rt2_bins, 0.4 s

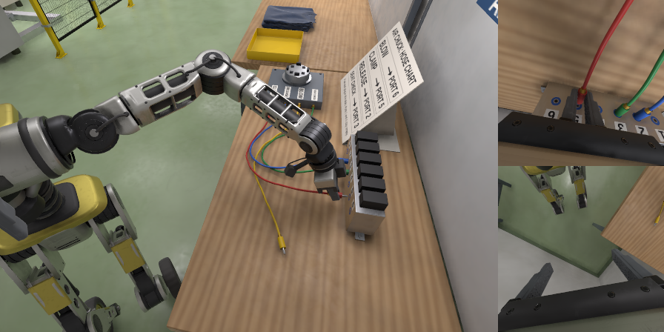R 335 65 391, 0 0 -100, 0 100 0, 110. L 356 697 58, 30 30 -90, -72 69 0, 14. Base. Camera 605 272 665, -57 34 -75, 53 85 -1

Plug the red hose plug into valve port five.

0 128 128 128 128 128 128 0 139 139 129 128 128 130 254 128 128 128
